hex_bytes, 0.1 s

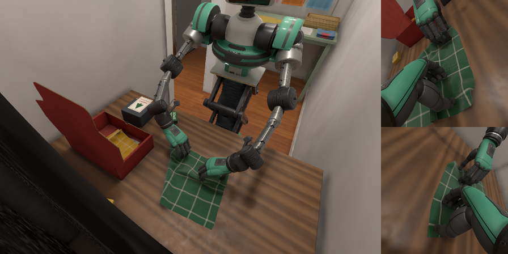R -24 679 544, 0 100 -1, 80 0 -60, 51, tips 15 14 125, 21 80 125, 4 80 125, -13 81 122, -27 82 109. L 118 679 411, -1 100 -1, 94 0 -34, 52, tips 16 -13 125, 21 -80 126, 4 -80 125, -13 -80 122, -28 -82 109. Base. Camera 694, 3 70 71, 100 -4 0

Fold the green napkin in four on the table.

8008008008008008007738008008008008008008008008008008008008008008007DA7E3801800800800768800800800800800800800800800800800800800800800800800800
